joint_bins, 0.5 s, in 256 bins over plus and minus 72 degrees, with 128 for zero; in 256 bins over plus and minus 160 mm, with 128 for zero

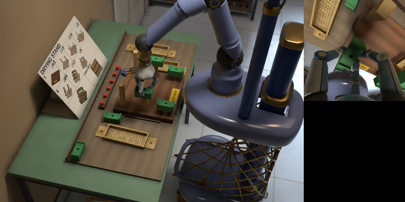R joints -43 14 -18 124 12 42 100, 378 183 162, -1 7 -100, 13 -99 -7, 31, tips 0 -31 147, 14 14 143, -14 14 143. Torso joints 528. Base. Camera -87 1312 1420, 24 -63 -74, -93 -36 0

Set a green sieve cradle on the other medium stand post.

129 131 129 129 130 124 126 29 128 128 128 128 128 128 128 128 128 128 128 128 128
